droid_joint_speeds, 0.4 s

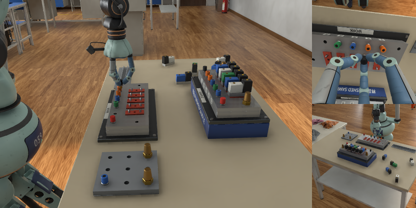R joints -20 10 127 -6 36 -38, 331 122 931, 0 -1 -100, 47 88 -1, 10, tips 0 -13 146, 11 7 146, -11 6 146. Torso joints 255. Base. Camera 381 -812 1294, 7 89 -44, 100 -9 -2

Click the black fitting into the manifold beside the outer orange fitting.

[-0.52, 0.25, -0.27, -0.12, 0.05, 0.82, 1.00, 0.000, 0.000, 0.000, 0.000, 0.000, 0.000, 0.000, 0.000, 0.000, 0.000, 0.000, 0.000, 0.000]
